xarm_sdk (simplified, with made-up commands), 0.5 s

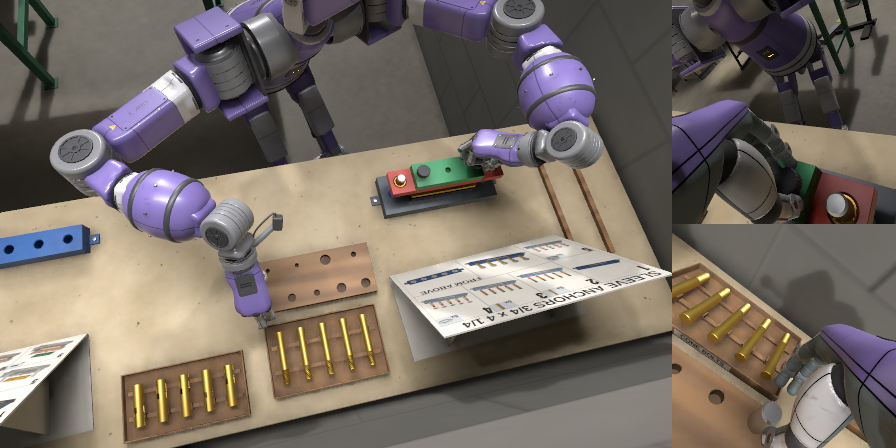R 504 -373 81, 0 0 -100, 94 -35 0, 41, tips 15 19 124, 24 75 125, 6 75 125, -10 40 66. L 519 172 138, 0 0 -100, 91 42 0, 25, tips 15 -27 125, 25 -66 126, 6 -66 126, -10 -43 56. Base. Camera 657 -340 920, -23 21 -95, 56 82 4
right.set_servo_cartesian([503.6, -372.8, 81.4, 179.9, 0.1, 69.7])
right.set_gripper_position(367)
right.move_thumb(15.4, 18.7, 123.9)
right.move_index(23.7, 75.0, 125.1)
right.move_middle(6.3, 75.3, 125.1)
right.move_ring(-9.9, 40.1, 65.8)
left.set_servo_cartesian([519.3, 172.2, 138.2, -180.0, 0.0, 114.9])
left.set_gripper_position(217)
left.move_thumb(14.7, -26.5, 124.5)
left.move_index(24.5, -66.0, 125.6)
left.move_middle(6.4, -66.1, 126.0)
left.move_ring(-9.9, -43.3, 55.5)
base.move(0.0, 0.0, 0.0)

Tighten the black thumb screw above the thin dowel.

right.set_servo_cartesian([503.7, -372.7, 81.4, 179.9, 0.2, 69.7])
right.set_gripper_position(370)
right.move_thumb(15.5, 18.7, 123.9)
right.move_index(24.0, 75.3, 125.1)
right.move_ring(-9.9, 40.2, 65.0)
left.set_servo_cartesian([519.2, 172.1, 138.2, -180.0, 0.0, 114.9])
left.set_gripper_position(379)
left.move_thumb(14.6, -17.7, 124.5)
left.move_index(24.0, -75.4, 125.7)
left.move_middle(6.5, -76.6, 125.5)
left.move_ring(-9.9, -39.9, 64.3)
base.move(0.1, 0.1, 0.0)
